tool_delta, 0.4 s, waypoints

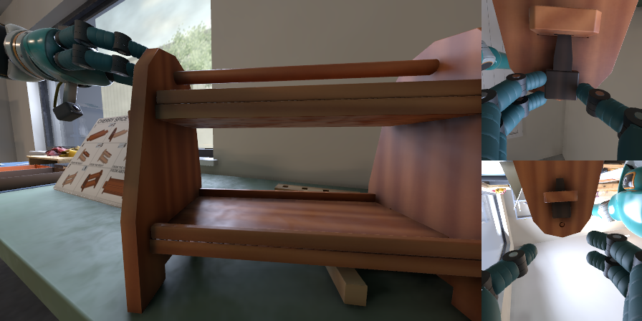R 358 -85 176, -99 7 10, -10 0 -100, 50, tips 0 -34 146, 12 33 147, -12 34 147. L -119 -96 225, 98 16 -10, 10 0 100, 29, tips 0 23 145, 12 -23 146, -12 -23 146. Base. Head 14 6. Camera 159, 0 10 99, 100 0 0

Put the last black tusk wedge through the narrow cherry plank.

R500500500500500500501t500499500i500500500m500500500 L506500501500499500486t500488496i500510497m500510497
